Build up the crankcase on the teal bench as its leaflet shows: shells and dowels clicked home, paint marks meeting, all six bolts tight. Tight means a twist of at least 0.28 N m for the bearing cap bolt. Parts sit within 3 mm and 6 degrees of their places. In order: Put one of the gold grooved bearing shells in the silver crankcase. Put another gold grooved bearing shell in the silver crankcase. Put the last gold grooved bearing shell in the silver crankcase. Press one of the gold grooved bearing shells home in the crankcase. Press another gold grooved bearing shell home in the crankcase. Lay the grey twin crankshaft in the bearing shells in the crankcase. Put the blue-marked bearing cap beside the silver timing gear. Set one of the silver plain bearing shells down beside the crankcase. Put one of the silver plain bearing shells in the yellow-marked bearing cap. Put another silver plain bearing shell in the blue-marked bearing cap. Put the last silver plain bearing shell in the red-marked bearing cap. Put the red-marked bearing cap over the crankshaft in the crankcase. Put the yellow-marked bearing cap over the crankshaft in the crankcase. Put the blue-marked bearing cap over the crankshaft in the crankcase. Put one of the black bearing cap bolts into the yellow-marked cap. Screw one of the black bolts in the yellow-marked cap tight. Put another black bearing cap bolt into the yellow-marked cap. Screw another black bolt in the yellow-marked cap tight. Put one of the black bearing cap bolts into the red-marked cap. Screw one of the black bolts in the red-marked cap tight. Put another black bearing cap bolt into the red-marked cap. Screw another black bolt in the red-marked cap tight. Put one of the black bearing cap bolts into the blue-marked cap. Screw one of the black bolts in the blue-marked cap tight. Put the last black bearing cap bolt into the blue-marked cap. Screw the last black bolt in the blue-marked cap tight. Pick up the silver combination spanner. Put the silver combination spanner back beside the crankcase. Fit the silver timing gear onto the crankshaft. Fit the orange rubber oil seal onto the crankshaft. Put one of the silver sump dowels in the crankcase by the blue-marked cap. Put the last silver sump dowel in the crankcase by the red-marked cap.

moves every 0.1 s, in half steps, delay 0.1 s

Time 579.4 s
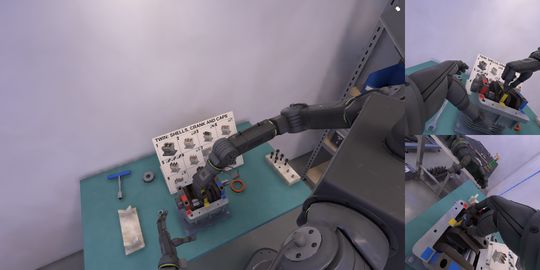C546 R489687354500600500413500451004t502527605i523550606m505538558r492534552l482534547e575635398 L468687324550535579578520441081t512525595i518396595m503396596r490396593l476399575e472619234

Rt508510498i495490497
Rt509506500i496492498
Rt509505499
Rt509506499i497492497
Ri496492496
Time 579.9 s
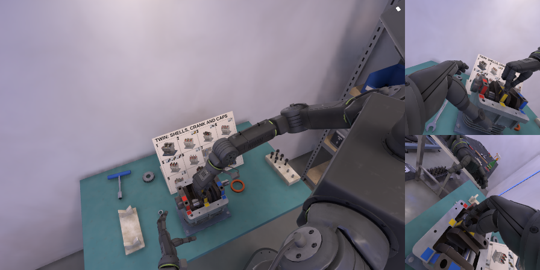C546 R488686354500600500413500451000t505531605i521547606m505538558r492534552l482534547e575635398 L468687324550535579578520441081t512525595i518396595m503396596r490396593l476399575e472619234

Rt509507498
Rt509508497i496491496
Ri497490496
hold
Rt507510497
